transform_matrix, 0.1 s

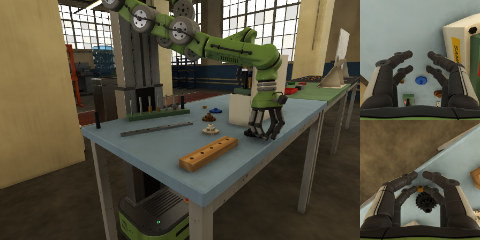R 666 -31 878, 12 -8 -99, -56 -83 0, 9, tips 18 -12 146, 18 13 146, -18 15 146, -18 -15 146. L 365 397 1005, 0 0 -100, 92 -38 0, 30, tips 18 23 147, 18 -23 147, -18 -23 147, -18 23 147. Base. Camera 903 -686 1118, -68 68 -27, 71 70 -3
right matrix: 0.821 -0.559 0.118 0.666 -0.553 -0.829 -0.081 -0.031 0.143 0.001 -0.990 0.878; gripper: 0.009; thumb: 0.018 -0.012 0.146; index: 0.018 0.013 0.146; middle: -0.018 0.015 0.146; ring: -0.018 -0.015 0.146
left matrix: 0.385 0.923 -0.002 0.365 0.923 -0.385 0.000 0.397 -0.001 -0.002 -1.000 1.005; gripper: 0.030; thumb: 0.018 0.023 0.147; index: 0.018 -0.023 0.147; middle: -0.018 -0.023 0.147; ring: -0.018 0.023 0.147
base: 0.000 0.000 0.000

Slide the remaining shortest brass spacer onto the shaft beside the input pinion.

right matrix: 0.821 -0.559 0.118 0.665 -0.553 -0.829 -0.081 -0.031 0.143 0.001 -0.990 0.878; gripper: 0.000; thumb: 0.018 -0.009 0.145; index: 0.018 0.008 0.144; middle: -0.018 0.007 0.143; ring: -0.018 -0.007 0.144
left matrix: 0.385 0.923 -0.001 0.365 0.923 -0.385 0.001 0.397 0.000 -0.002 -1.000 1.005; thumb: 0.018 0.022 0.147
